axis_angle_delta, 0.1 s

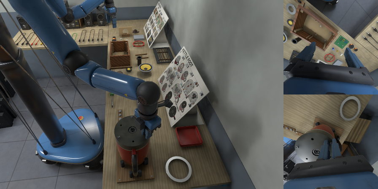R 396 -662 232, 0 0 -100, 30 -95 0, 13. L 520 309 270, 0 0 -100, -16 99 0, 94. Base. Camera 229 -1019 841, 27 66 -70, 93 -38 0

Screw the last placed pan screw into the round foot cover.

right position: 0.0 -0.1 0.7; rotation: 0.00 0.00 1.00 17.2; gripper: 1.3
left position: 0.0 0.0 0.0
base: 0.0 0.0 0.0
